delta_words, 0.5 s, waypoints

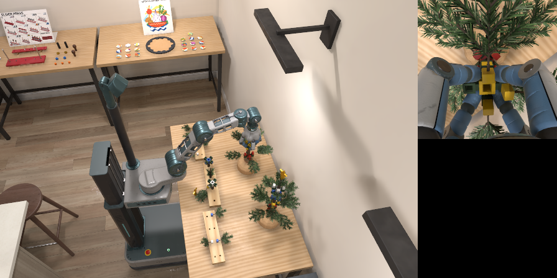R 236 1430 1124, 2 100 1, 98 -2 17, 26, tips 0 -23 156, 22 0 157, 0 22 157, -23 0 157. Base. Camera 1665, -1 77 63, 100 1 0

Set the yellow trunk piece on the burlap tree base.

R right 3 down 6 away 2 tipleft 1 close 14t500505498i489501495m503487493r507501497 B500500500
